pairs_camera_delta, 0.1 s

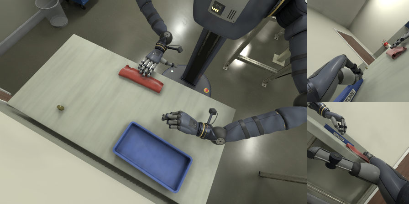R -13 -153 821, -33 81 48, -31 39 -87, 96, tips 122 2 32, 26 144 97, 4 153 102, -18 145 97, -39 123 85. L 51 69 625, -84 3 55, 46 56 68, 0, tips 15 -43 125, 24 -50 125, 6 -49 125, -10 -41 62, -22 -40 56. Camera 1536, 5 -36 -93

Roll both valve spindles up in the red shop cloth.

R: position x=-1 y=+1 z=-3 thumb thumb_x=+0 thumb_y=+0 thumb_z=+0 index index_x=+0 index_y=+0 index_z=+0 middle middle_x=+0 middle_y=+1 middle_z=-1 ring ring_x=+0 ring_y=+0 ring_z=+0 little little_x=+0 little_y=+0 little_z=+0 | L: thumb thumb_x=+0 thumb_y=-6 thumb_z=-2 index index_x=-1 index_y=+2 index_z=-1 middle middle_x=+0 middle_y=+2 middle_z=-1 ring ring_x=+0 ring_y=+0 ring_z=+0 little little_x=+0 little_y=+0 little_z=+0
